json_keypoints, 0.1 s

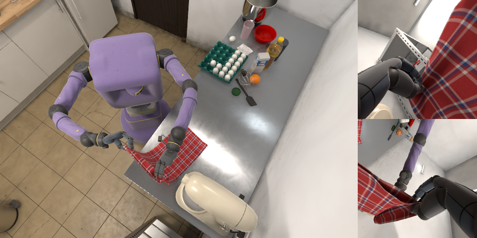R 653 -7 1284, 79 62 3, -61 76 23, 0, tips 17 26 105, 26 40 107, 7 40 107. L 793 99 1251, 72 -44 -54, -45 30 -84, 0, tips 16 -31 106, 26 -45 106, 7 -45 106. Camera 917 150 2161, -37 9 -92, 21 98 1
{"right": {"points": [558.5, -80.8, 1280.4, 659.0, -14.4, 1281.9, 646.9, 0.8, 1286.5], "thumb": [17.4, 26.5, 105.5], "index": [26.3, 40.4, 106.6], "middle": [7.2, 40.4, 106.6]}, "left": {"points": [706.6, 151.8, 1315.4, 788.8, 102.3, 1242.7, 797.8, 96.4, 1259.6], "thumb": [16.4, -30.7, 105.5], "index": [26.3, -45.0, 106.0], "middle": [7.2, -45.1, 106.1]}}

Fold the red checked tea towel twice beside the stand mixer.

{"right": {"points": [551.3, -68.1, 1263.4, 650.5, 0.1, 1264.0, 638.0, 15.3, 1267.3], "thumb": [21.3, 61.8, 87.5], "index": [26.3, 18.2, 90.2], "middle": [7.2, 27.9, 99.2]}, "left": {"points": [700.3, 162.2, 1298.6, 780.0, 112.9, 1222.9, 789.2, 106.4, 1239.5], "thumb": [21.2, -65.1, 86.2], "index": [26.3, -24.3, 91.8], "middle": [7.2, -33.3, 99.8]}}
